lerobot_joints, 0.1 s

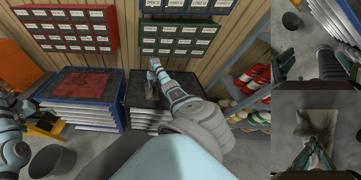R joints 39 41 54 31 -99 13, 414 -510 27, 0 0 -100, -59 -80 0, 5. L joints 65 0 45 0 -110 0, 552 212 129, 0 0 -100, 0 -100 0, 120. Torso joints 491. Camera 80 -50 609, 50 -42 -76, -65 -76 0
{"right_j1.pos": 38.7, "right_j2.pos": 40.9, "right_j3.pos": 53.8, "right_j4.pos": 31.1, "right_j5.pos": -99.3, "right_j6.pos": 13.3, "right_grip.pos": 4, "left_j1.pos": 65.3, "left_j2.pos": 0.0, "left_j3.pos": 45.1, "left_j4.pos": 0.0, "left_j5.pos": -110.4, "left_j6.pos": 0.0, "left_grip.pos": 100, "t1.pos": 491.2}

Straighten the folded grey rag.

{"right_j1.pos": 38.0, "right_j2.pos": 42.8, "right_j3.pos": 53.8, "right_j4.pos": 32.8, "right_j5.pos": -99.2, "right_j6.pos": 12.4, "right_grip.pos": 38, "left_j1.pos": 65.3, "left_j2.pos": -0.1, "left_j3.pos": 45.2, "left_j4.pos": -0.1, "left_j5.pos": -110.5, "left_j6.pos": 0.0, "left_grip.pos": 100, "t1.pos": 491.1}
